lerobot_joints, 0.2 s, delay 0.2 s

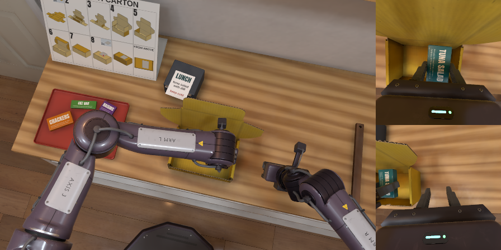R joints 75 75 -88 120 -58 -19 -53, 469 -266 1020, 38 14 -92, 5 -99 -13, 40. L joints 89 -3 -106 80 -72 -16 -6, 490 -88 992, 31 0 -95, 0 -100 0, 55. Torso joints 854. Base. Camera 217 -53 2023, 31 7 -95, 22 -98 0
{"right_j1.pos": 75.0, "right_j2.pos": 75.1, "right_j3.pos": -88.4, "right_j4.pos": 120.3, "right_j5.pos": -57.9, "right_j6.pos": -18.6, "right_j7.pos": -53.0, "right_grip.pos": 36, "left_j1.pos": 89.5, "left_j2.pos": -3.4, "left_j3.pos": -106.4, "left_j4.pos": 80.5, "left_j5.pos": -71.5, "left_j6.pos": -15.8, "left_j7.pos": -6.2, "left_grip.pos": 50, "t1.pos": 853.7, "forward.pos": 0.0, "left.pos": 0.0, "turn_left.pos": 0.0}

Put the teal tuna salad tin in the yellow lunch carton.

{"right_j1.pos": 75.0, "right_j2.pos": 75.0, "right_j3.pos": -88.4, "right_j4.pos": 120.3, "right_j5.pos": -57.9, "right_j6.pos": -18.7, "right_j7.pos": -52.9, "right_grip.pos": 36, "left_j1.pos": 81.2, "left_j2.pos": -6.0, "left_j3.pos": -113.0, "left_j4.pos": 74.0, "left_j5.pos": -63.4, "left_j6.pos": -20.7, "left_j7.pos": -9.6, "left_grip.pos": 44, "t1.pos": 853.7, "forward.pos": 0.0, "left.pos": -0.2, "turn_left.pos": 0.0}
